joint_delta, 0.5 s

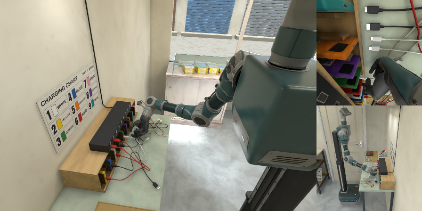R joints 10 27 20 62 67 -84 96, 511 -341 55, 59 80 -14, -19 -4 -98, 7, tips 18 31 107, 18 63 108, 6 43 74, -10 40 66, -21 39 59. Torso joints 904. Base. Camera 285 386 731, 8 -84 -54, -99 -12 3

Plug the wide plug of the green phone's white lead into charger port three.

R451552509587489460500499t500500500i500499500m500500500r500500500l500500500 B500500500
